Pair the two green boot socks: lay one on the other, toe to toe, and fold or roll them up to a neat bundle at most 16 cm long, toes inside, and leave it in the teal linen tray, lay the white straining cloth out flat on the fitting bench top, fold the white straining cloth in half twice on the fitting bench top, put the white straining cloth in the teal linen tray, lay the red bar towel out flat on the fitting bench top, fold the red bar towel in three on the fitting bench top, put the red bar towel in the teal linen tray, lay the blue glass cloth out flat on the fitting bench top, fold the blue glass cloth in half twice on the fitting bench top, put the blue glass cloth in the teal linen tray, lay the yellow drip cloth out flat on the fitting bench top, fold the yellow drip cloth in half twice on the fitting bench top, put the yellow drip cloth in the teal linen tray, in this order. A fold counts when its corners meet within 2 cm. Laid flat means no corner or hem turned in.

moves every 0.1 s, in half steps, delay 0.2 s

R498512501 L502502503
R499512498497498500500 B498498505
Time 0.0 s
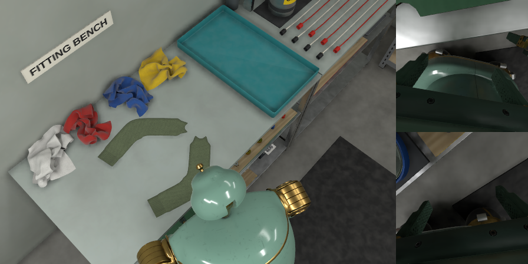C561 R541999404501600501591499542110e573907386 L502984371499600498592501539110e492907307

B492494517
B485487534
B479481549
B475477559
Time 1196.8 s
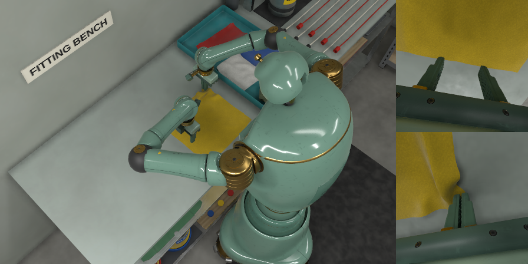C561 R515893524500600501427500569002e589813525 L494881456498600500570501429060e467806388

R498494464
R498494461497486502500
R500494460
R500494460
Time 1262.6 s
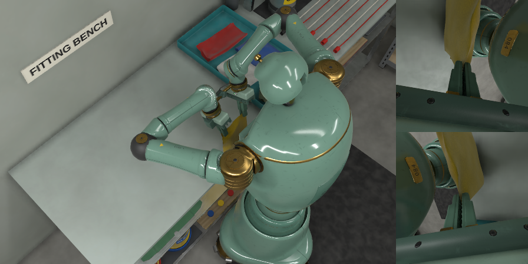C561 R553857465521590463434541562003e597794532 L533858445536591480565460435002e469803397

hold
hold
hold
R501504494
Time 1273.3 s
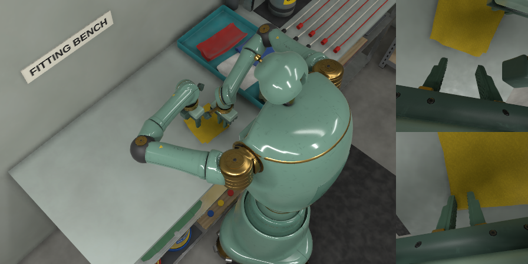C561 R533889474501600500427500569019e581806522 L501869466507600500571495429049e468804396

R504504495500500500497
hold
R502500496500500500497
hold
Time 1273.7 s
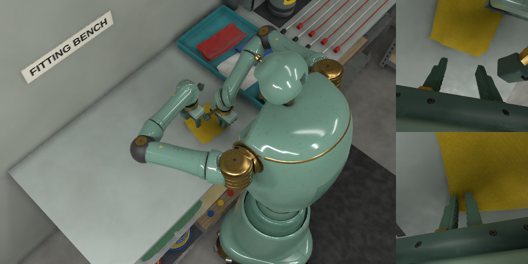C561 R533892473501600501427500569013e581808522 L501869465507600500571495429049e468804396

R502500496502500499497
hold
hold
R504502495
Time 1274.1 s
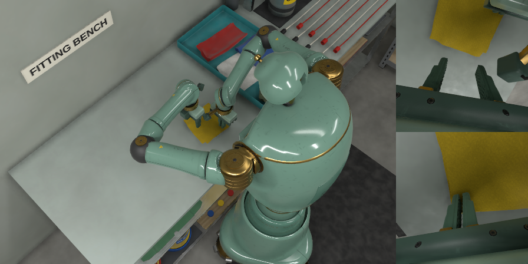C561 R533891474501600500427500569005e581808522 L501869466507600500571495429049e468804396

hold
hold
R502502496
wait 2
R504504495501498502500
R506504495
R509502498502496499500
R507502500502496499500
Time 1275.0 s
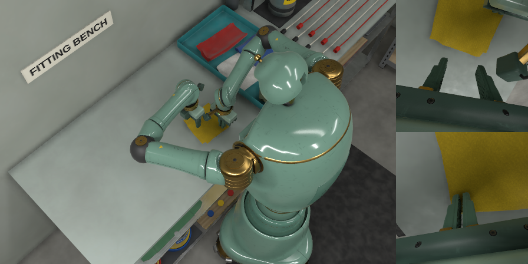C561 R533892473500600500427500568005e581808522 L501869466507600500571495429049e468804396

R506502498502496499500
R508502497500496500500
R509502498500496500500
R507504500502496499500
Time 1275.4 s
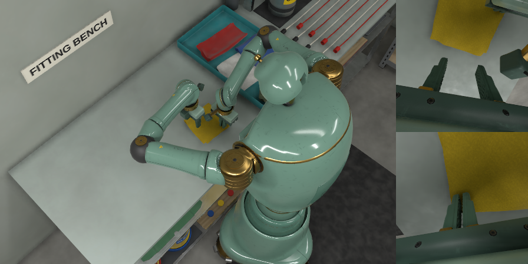C561 R534892474501600501425500567005e582808522 L501869466507600500571495429049e468804396

R506504498502496499500
R508502497503496500500
R509502498501496502500
R509502498500496500500
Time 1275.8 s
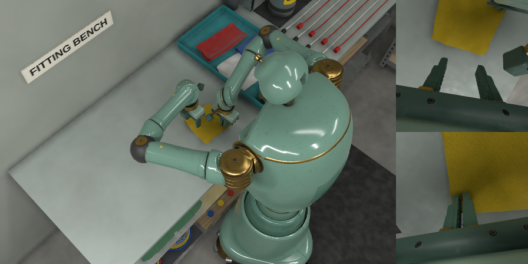C561 R535893475501600500423500564005e583809523 L501869466507600500571495429049e468804396

hold
R505502496502498499500
hold
hold
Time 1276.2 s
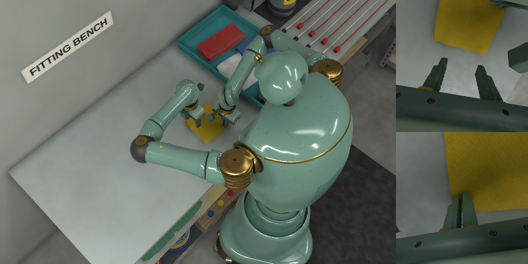C561 R536893475500600500422500562005e584809523 L501869466507600500571495429049e468804396

R504490495
R504476495502502499505 L503502498500500500505
R502466496500504500500 L504502499
R499458498500504500514 L503504500
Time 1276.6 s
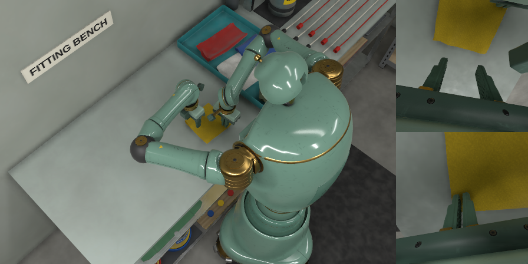C561 R536892475500600501421500562005e584808523 L501869466507600500571495429049e468804396

R493452510500504503500 L504506505501502502500
R487446522496506505514 L503508508503502500505
R482452536494506505500 L502510509503502500500
R476464545495506504516 L501512512503502500506
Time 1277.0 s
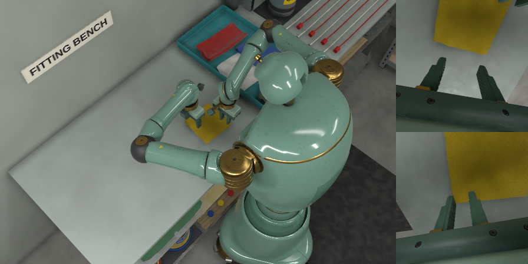C561 R535883476499600500423499564023e585802525 L501870466507600501570495429054e469805396

R474482545494506502500 L501514514503502500500
R476496541492508503513 L498516517503504500505
R479504538492508503500 L498516517503504500500
R478504537492508503506 L499516516503504500503
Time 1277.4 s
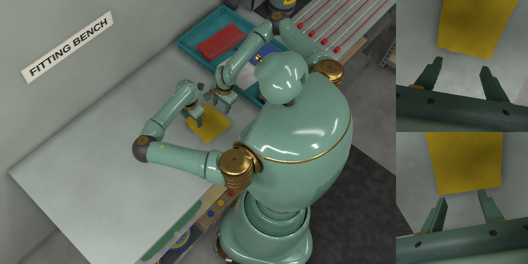C561 R530875486496600495426500568053e591797529 L501872469508600502569496428065e469807397

R480506527494506502500 L501514512
R486508518497504500500 L500510507501502502500
R493504508 L501504504
hold
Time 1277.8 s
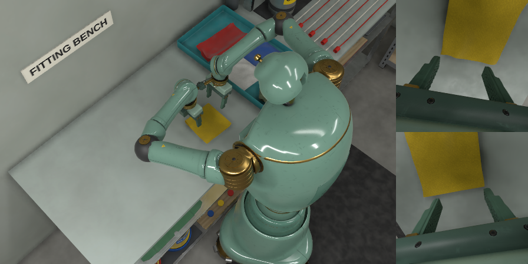C561 R525875494494599489430503572072e595799531 L500875473508600503567497426073e471810400

R500500497501500502500
L505500496
hold
hold
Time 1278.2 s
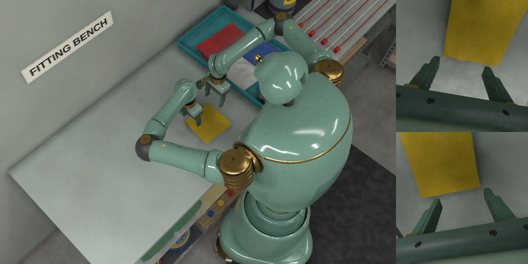C561 R524876496494599488431504572072e595800531 L500876474508600504567497426073e471810400

hold
hold
L505500496
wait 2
R499508496 L504506502500502500503
R495516496502500499503 L504514505
R489524496 L504524509502500499497
R488530494500498500497 L505530514
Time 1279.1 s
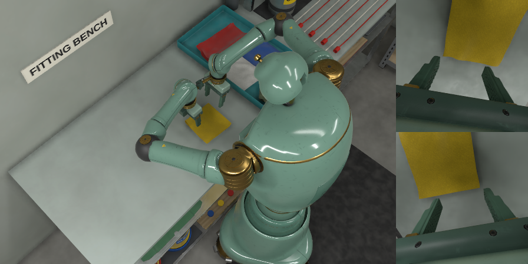C561 R524876496493599488431504572072e595800531 L500877474508600504567497426076e471810400

R490538493500496500500 L506536511500500500497
R494542495 L506540505
R498540494 L504538499503500500500
R502534496 L505532496
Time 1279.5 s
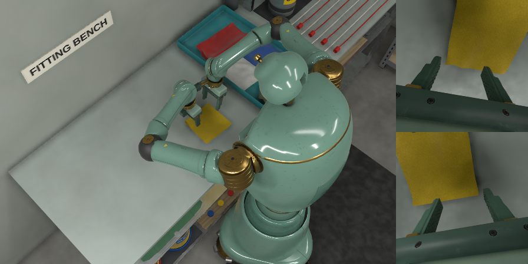C561 R521883495494599488430505571071e592805529 L500883477509600504567497426070e474815403

R505528496 L506524495
R505520496501498502503 L508518497
R505510494 L508508497
R505504494503500500497
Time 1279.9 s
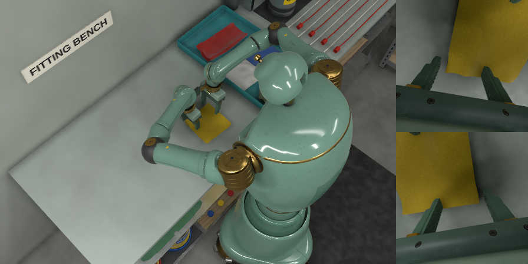C561 R520890496494599488430505571071e591810527 L499891478509600504568497426070e475819402

hold
hold
hold
hold
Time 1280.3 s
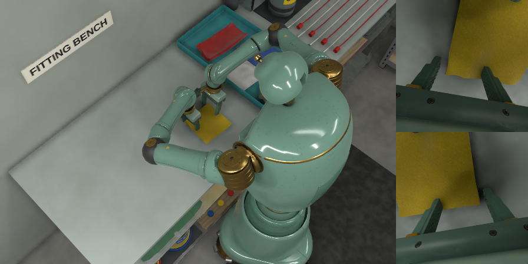C561 R520892496494599489430504571071e592810527 L499892478509600505568497427070e475820402

hold
R502500493500498500503
R502502493 L509500496
R504504492500500500497 L512502496
L512502496
R504504495
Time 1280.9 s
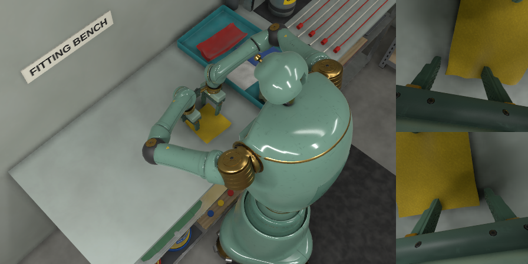C561 R520892496493599488430504571074e591811527 L499892478509600505568497427070e476820402

R504504495502498499500 L509500496
R504504492 L510502497
L510502497
R504504492500498500503
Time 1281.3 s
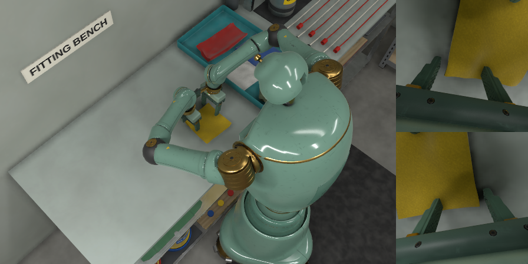C561 R520893496494599488430504571071e591811527 L499893478509600505568497427070e476821402

R502506493
R501506494500498500497
hold
hold
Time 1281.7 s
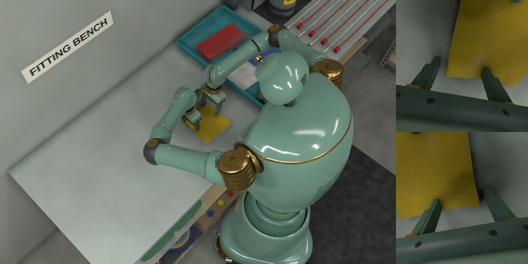C561 R520893496493599489430503571070e591811527 L499893478508600505568498427070e476821402

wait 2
R506504488500498500500
R504504489503498500500 L510502497501504502500
hold
L509502496501504502500
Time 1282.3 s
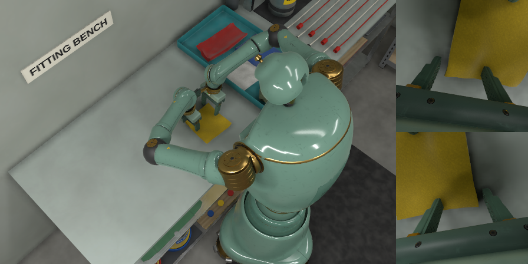C561 R520893496493599489430503572069e591812527 L499893478508600505568498427070e476821402

R506504491500498500497 L511500494501502502497
R507504490
R507504490500498500497 L511502494502502499497
R507504490500500500497
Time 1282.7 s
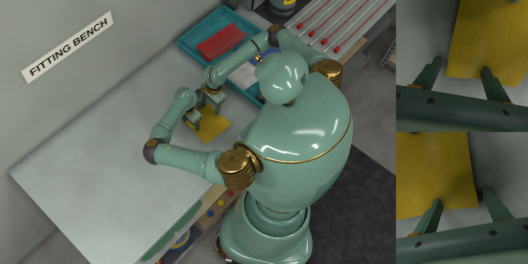C561 R520893496492599490430502571068e591811527 L499893478507600505568499427067e476821402

R507504490500500500497 L510502493501502502497
R507504492502500499497 L511502492
R507504492502500499497 L511502492501502502497
R507506492500500500497 L510504493
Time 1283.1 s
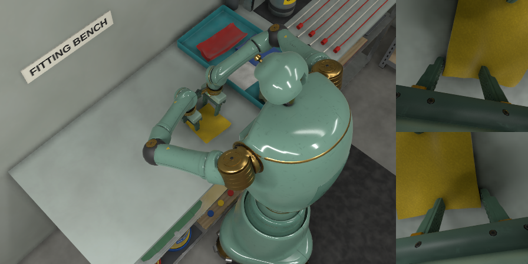C561 R521893495492599489430502571062e592812527 L500893477508600505568499426061e476821402

R507506492500500500497 L508504494500500500497
R507506492502500499497 L508504494
R507506492502500499497 L508504494501500502497
R507506492500498500497 L508502491
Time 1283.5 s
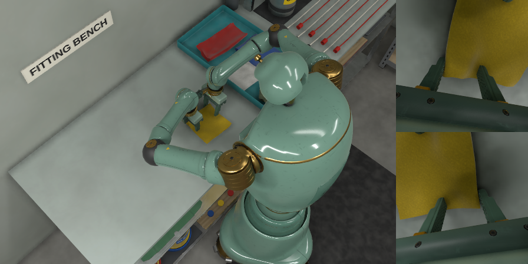C561 R521893494492599489430502571056e592812527 L500893476508600505568499427055e476821402

R507506492501500502497 L508504494500502500497
R507506492503500500497 L508504494
R508506494502500499497 L507504492501500502497
R508506494500500500497 L507504492
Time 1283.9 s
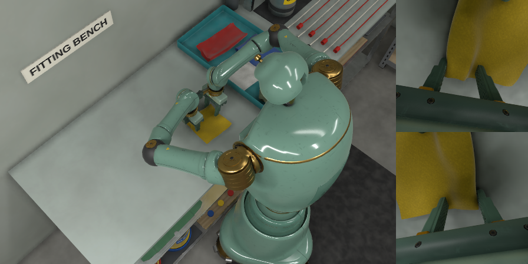C561 R522893493492599489430502571050e592812527 L501893476508600505568498427049e475821401

R507506492500500500497 L508504494501500502497
R507506492502500499497 L507504492
R506506495502500499497 L505504494500502500497
R506506495503500500497 L505504494
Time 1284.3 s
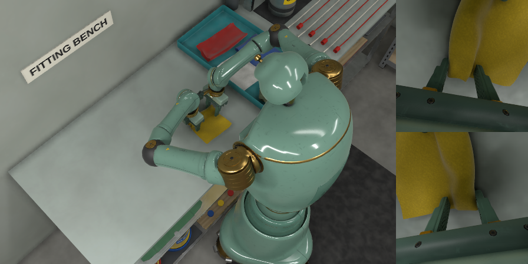C561 R523893493492599489430502571043e592812527 L502893475507600505568499427043e475821401

R507506492503500500497 L505504494500500500497
R507508492502500499497 L507504492
R508506494500500500497 L507506492501500502497
R508506494500500500497
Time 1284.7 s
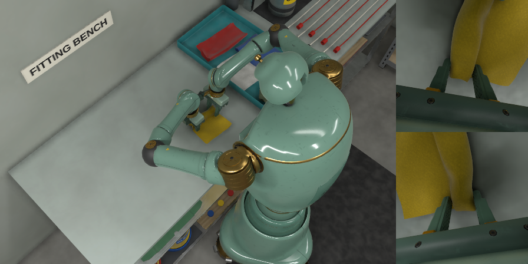C561 R523893492492599490430502571037e592812527 L502893475508600505568498427037e475821401

R506508495502500499497 L505504494500500500497
R505508494502500499497 L507504492
R507506492502500499497 L507506492501500502497
R508506494500500500497
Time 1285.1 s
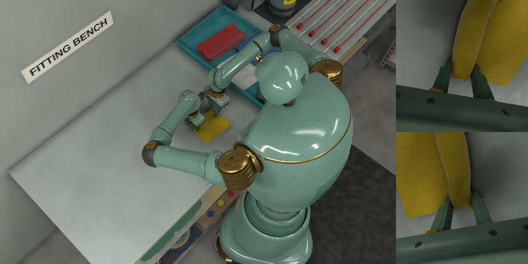C561 R524893492492599489430502571031e593812527 L503893474508600505568499427032e475821400

R508506494501500502497 L505506494498500501497
R508508494503500500497 L507506492
R506508495502500499497 L507504492500502500497
R508508494502500499497
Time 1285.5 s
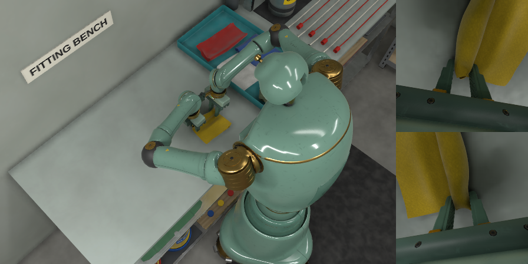C561 R524893491492599489430502571025e593812528 L503893473507600505568499427026e475821400

R508506494502500499497 L505506494501500502497
R508506494502500499497 L507506492
R507508492500500500497 L506506491498500501497
R507508492500500500497
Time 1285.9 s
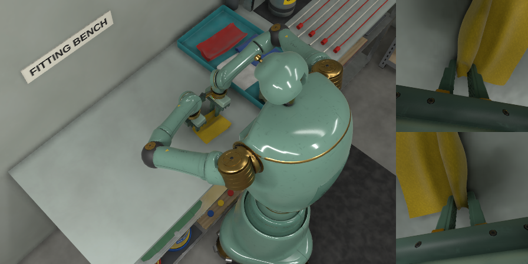C561 R525893490492599490430502571020e593812528 L504893473508600506568499427020e475821399

R508506494502500499497 L504506495500500500497
R506506495502498499497
R505508496502498499497 L504506495498500501497
R503508498502500499497
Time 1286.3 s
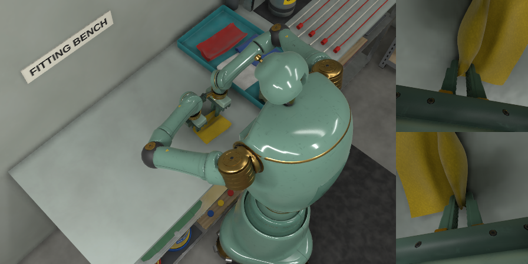C561 R526893490492599489430502571014e593812528 L504893472508600506568499427015e475821399

R503508498502500499497 L502506496500500500497
hold
R503508498502500499497 L499506496500500503497
L500506497500500503500
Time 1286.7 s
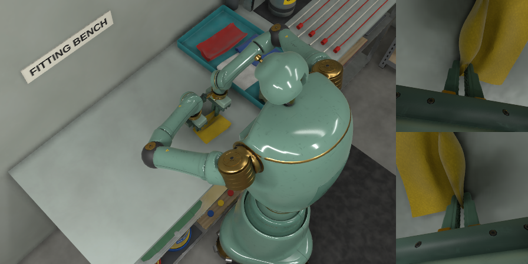C561 R526893490492599489430502571008e593812528 L505893472508600505568499427010e475821399

L502506496498500501497
hold
L501506494
R506508498500500500507
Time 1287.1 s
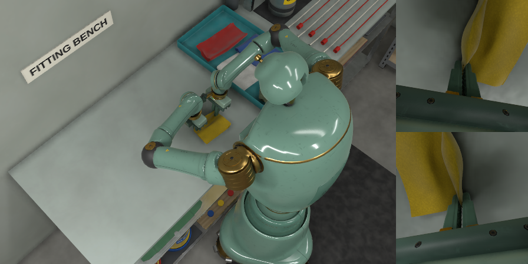C561 R525893490492599490430502571004e593812528 L505893472508600505568499427003e475821399

R506502498 L501500494
R505492496500502497500 L502490493498502501507
R505478496 L504478492
R508466494499502496500 L507464490497502500500
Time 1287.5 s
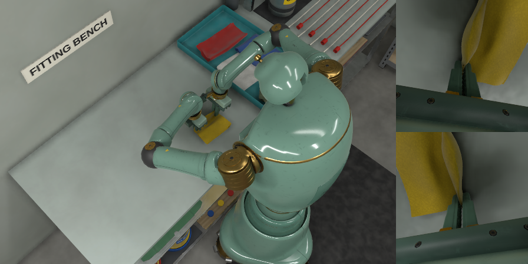C561 R526893490492599489430502571004e594812528 L505893472508600505568499427003e475821399

R512456489498500497500 L512458486496500498500
R514452485496498495500 L517456482496498495500
R517450482497496492500 L522456479495496494500
R520452480497496492500 L523456478494496495500
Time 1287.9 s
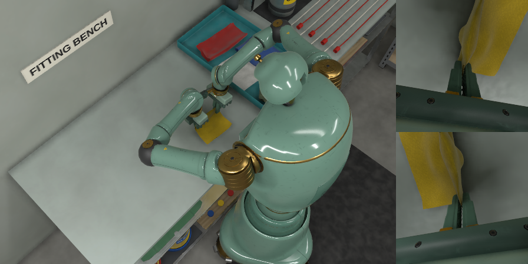C561 R527885488494599487430505572004e594807529 L506885470509600504568497426004e473817399

R523456480497496492500 L525456476494498495500
R524458479497498492500 L524454475494498495500
R524458479497498492500 L521452474494498495500
R520456480497498492500 L522450476495498494500
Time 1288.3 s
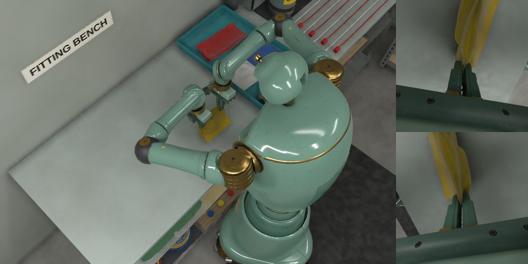C561 R531874485499599484429511570004e594801530 L511875466514599501569491428004e471811398

R518456481496498491500 L522450479495498494500
R518454481496498491500 L516450481494500495500
R517450482495498494500 L514450485494500495500
R516448485496500495500 L518450487494500495500
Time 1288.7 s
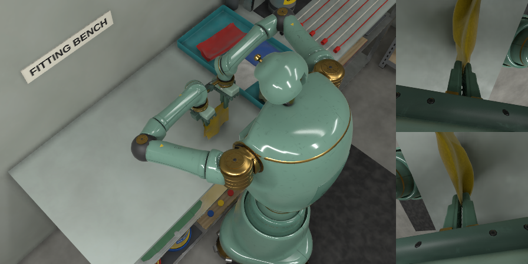C561 R535864481504598480429517568004e595794531 L515864462518598498570485430004e469804397

R515452486498500494500 L516454488495500496500
R513456488498500494500 L514456492495500496500
R509464488496500495500 L511462492
R506474491 L510470493497500500500
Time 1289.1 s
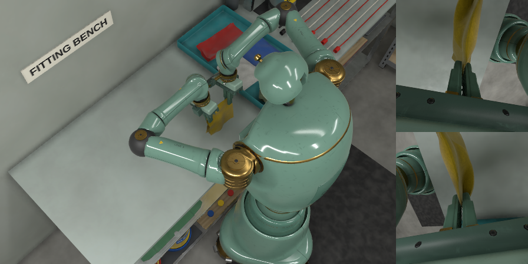C561 R538853478507597477429521567004e596787531 L518854459522597494569480431004e468796398

R504486492 L506482495499500498500
hold
hold
hold
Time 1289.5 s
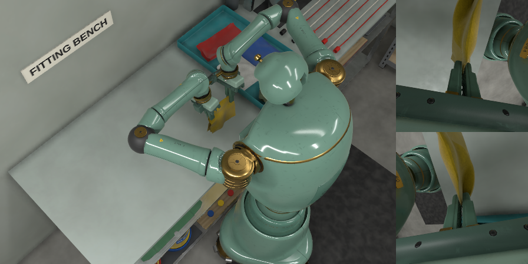C561 R539848477509596475430524567004e596783531 L519848458523597492569478431004e468792398

hold
hold
hold
hold
